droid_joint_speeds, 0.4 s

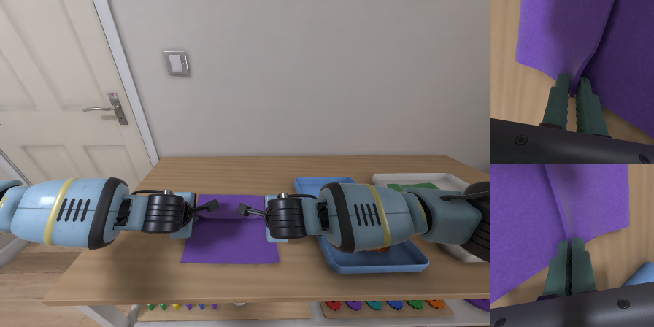R joints 124 27 -101 111 45 -77 2, 587 -74 786, 64 3 -77, 77 1 64, 2. L joints 134 38 -114 115 47 -65 2, 598 161 784, 64 -1 -77, -77 -1 -64, 10. Torso joints 279. Base. Head 0 32. Camera 242 0 1201, 85 0 -53, 0 -100 0

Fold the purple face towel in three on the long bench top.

[0.04, 0.02, 0.07, -0.05, 0.27, 0.00, -0.14, 0.77, 0.06, 0.00, 0.04, -0.07, 0.32, 0.01, -0.20, 0.76, 0.000, 0.000, 0.000, 0.000, 0.00, 0.00]
